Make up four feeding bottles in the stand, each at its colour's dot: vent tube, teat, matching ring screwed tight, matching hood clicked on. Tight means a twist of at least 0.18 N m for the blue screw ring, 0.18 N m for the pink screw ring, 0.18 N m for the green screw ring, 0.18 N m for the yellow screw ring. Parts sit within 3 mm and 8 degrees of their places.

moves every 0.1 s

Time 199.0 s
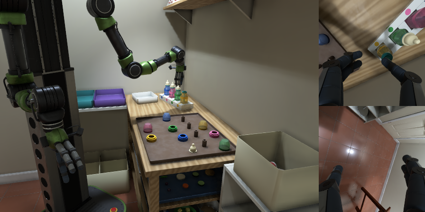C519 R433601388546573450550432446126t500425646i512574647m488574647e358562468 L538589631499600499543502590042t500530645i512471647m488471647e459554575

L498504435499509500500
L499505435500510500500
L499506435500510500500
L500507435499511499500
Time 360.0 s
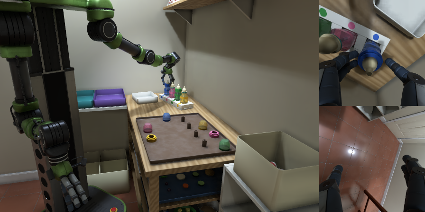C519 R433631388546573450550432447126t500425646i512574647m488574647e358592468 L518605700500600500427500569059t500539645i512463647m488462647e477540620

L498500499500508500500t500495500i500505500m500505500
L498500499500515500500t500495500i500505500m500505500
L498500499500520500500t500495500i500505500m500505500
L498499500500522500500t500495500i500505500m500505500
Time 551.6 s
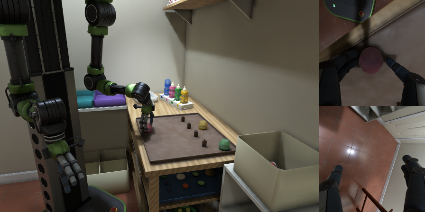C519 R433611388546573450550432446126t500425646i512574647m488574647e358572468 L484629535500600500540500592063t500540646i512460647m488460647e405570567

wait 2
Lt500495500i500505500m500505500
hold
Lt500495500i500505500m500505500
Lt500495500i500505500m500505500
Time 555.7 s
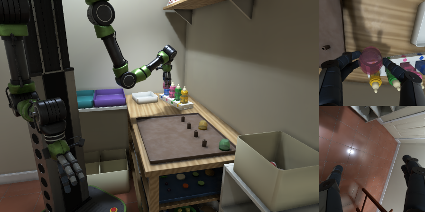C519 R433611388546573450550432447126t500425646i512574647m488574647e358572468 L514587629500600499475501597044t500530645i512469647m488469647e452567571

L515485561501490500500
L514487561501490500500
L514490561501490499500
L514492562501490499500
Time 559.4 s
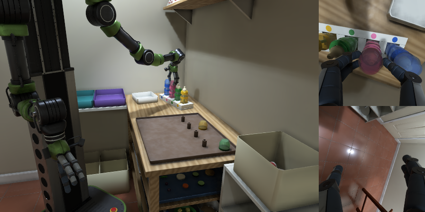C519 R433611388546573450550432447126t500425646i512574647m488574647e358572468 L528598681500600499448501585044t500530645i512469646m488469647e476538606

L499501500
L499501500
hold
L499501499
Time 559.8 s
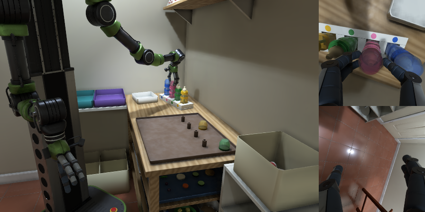C519 R433611388546573450550432447126t500425646i512574647m488574647e358572468 L528598681500600499448501585044t500530645i512469646m488469647e476538606

hold
L499501499
L498501499
L498501499
L498502499
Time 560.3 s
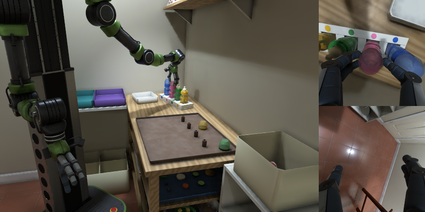C519 R433611388546573450550432447126t500425646i512574647m488574647e358572468 L528599681500600499448501585044t500530645i512469646m488469647e476538605

hold
L499502500
L499499500
hold
hold
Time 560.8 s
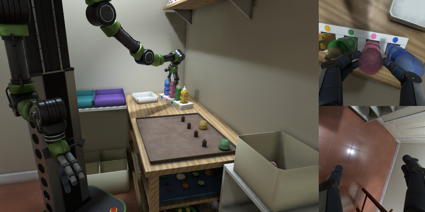C519 R433611388546573450550432447126t500425646i512574647m488574647e358572468 L528599681500600499448501585044t500530645i512469646m488469647e476538606

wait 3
L499498499
L499496499
L499495499
L499495500
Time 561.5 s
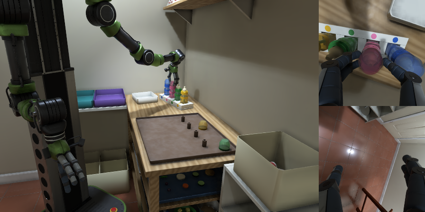C519 R433611388546573450550432447126t500425646i512574647m488574647e358572468 L528598681500600499448501585044t500530645i512469646m488469647e476539605

hold
hold
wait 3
L498500499
hold
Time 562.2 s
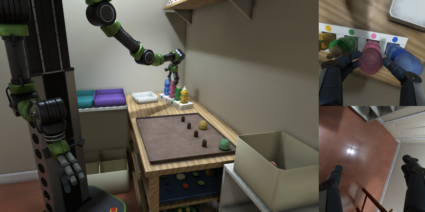C519 R433611388546573450550432447126t500425646i512574647m488574647e358572468 L528598681500600499448501585044t500530645i512469646m488469647e476538605

L498501500t500486497i500514497
L499501500
L499501500
L499501500
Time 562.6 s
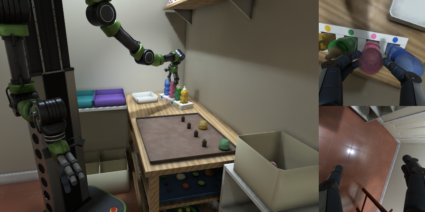C519 R433611388546573450550432447126t500425646i512574647m488574647e358572468 L528599681500600499448501585044t500530645i512469646m488469647e476538606

hold
hold
L499501499
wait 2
L499501499500500500500t500489498i500510498m500510498
Lt500496499i500503499m500503499
Lt500501500i500499500m500499500
Lt500502500i500498500m500498500
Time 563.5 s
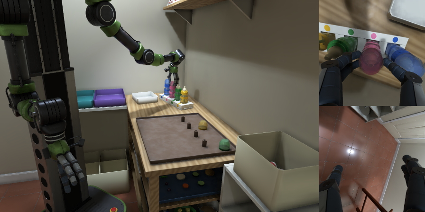C519 R433611388546573450550432447126t500425646i512574647m488574647e358572468 L528599681500600499447501585045t500531645i512469646m488469647e476538606

Lt500503500i500497500m500497500
Lt500504500i500496500m500495500
L498499500t500509500i500492500m500493500
Lt500507500i500494500
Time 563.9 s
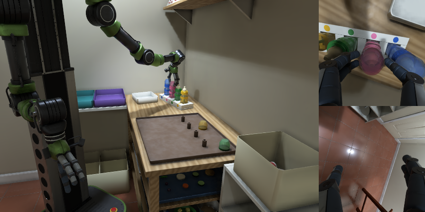C519 R433611388546573450550432447126t500425646i512574647m488574647e358572468 L528599681500600499448501585055t500537645i512465646m488464647e476538606

hold
Lt500501500
L498497499
L499490499
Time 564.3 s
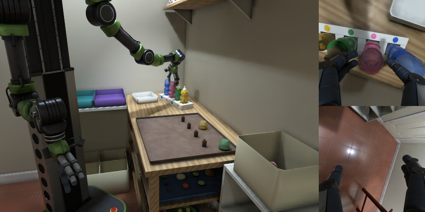C519 R433611388546573450550432447126t500425646i512574647m488574647e358572468 L528599681500600499448501585063t500541645i512461646m488461647e476538606

L499480498
L500468492500502500500
L502463482500504500500
L506470466500508500500
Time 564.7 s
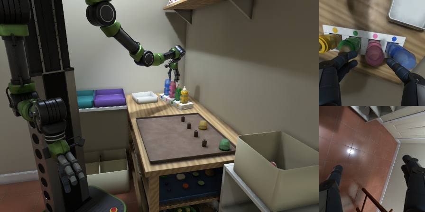C519 R433611388546573450550432447126t500425646i512574647m488574647e358572468 L529589677500600499450501587063t500541645i512461646m488461647e475540604

L510483451500511500500
L513494441500513500500
L513500438500514500500
L513502437500515500500
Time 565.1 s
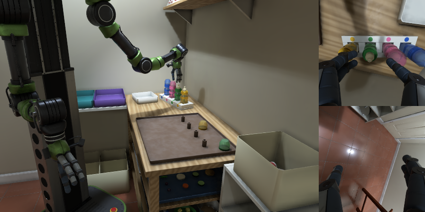C519 R433611388546573450550432446126t500425646i512574647m488574647e358572468 L533587658500600500463500593063t500541645i512461646m488461647e473549593

L512503436499515500500
L513504436499515500500
L514505435499515500500
L515507436500515500500
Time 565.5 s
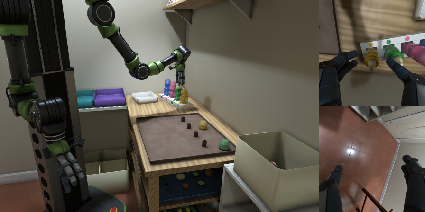C519 R433611388546573450550432447126t500425646i512574647m488574647e358572468 L537588640500600500478500598063t500541645i512461646m488461647e470557581

L515509436500514500500
L515510438500513500500
L516510439499513500500
L517511440499512500500
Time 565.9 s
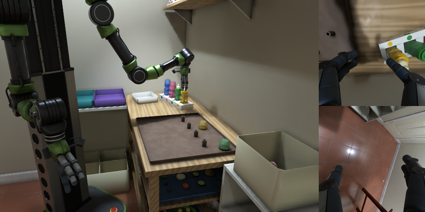C519 R433611388546573450550432447126t500425646i512574647m488574647e358572468 L544592616500600500496500600063t500541645i512461646m488461647e467561571

L517513439499512500500
L518515439500511500500
L518517439500510499500
L518518440500509499500
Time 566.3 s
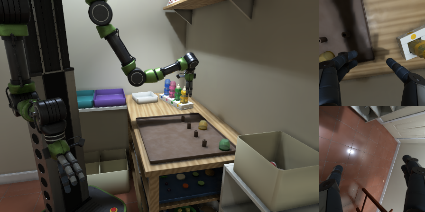C519 R433611388546573450550432447126t500425646i512574647m488574647e358572468 L550598596500600500508500600063t500541645i512461646m488461647e466562563

L519519440499508500500
L519518440499508500500
L519518440500507500500
L518518440500506499500
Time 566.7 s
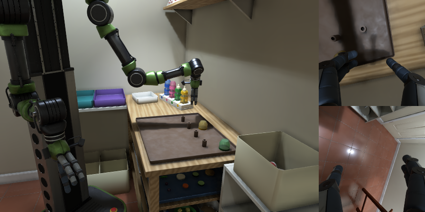C519 R433611388546573450550432447126t500425646i512574647m488574647e358572468 L556604576499600500517500599063t500541645i512461646m488461647e468562557

L518518440500506499500
L518518441499505499500
L517519443499504500500
L514522449499503500500
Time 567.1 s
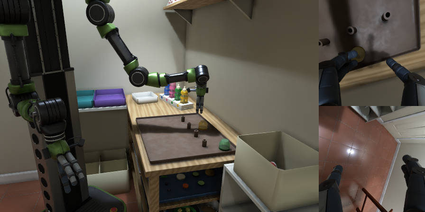C519 R433611388546573450550432446126t500425646i512574647m488574647e358572468 L563611556500600500522500597063t500541645i512461646m488461647e472559550

L512524457500503500500
L508524469
L505520479
L502513489
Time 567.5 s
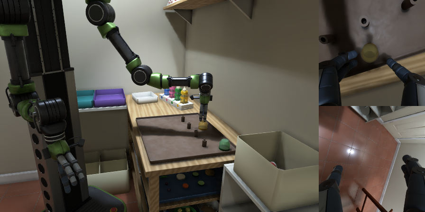C519 R433611388546573450550432446126t500425646i512574647m488574647e358572468 L566619546499600501524500597063t500541645i512461646m488461647e477556545

hold
hold
hold
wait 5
L499502501
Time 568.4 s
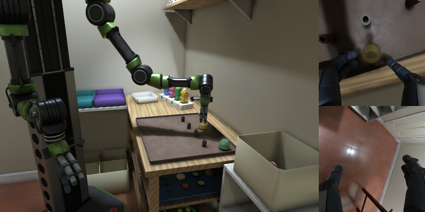C519 R433611388546573450550432446126t500425646i512574647m488574647e358572468 L566620545500600500524500597063t500541645i512461646m488461647e477556544

L499507501
L499512501
L499516501500500499500
L499517501
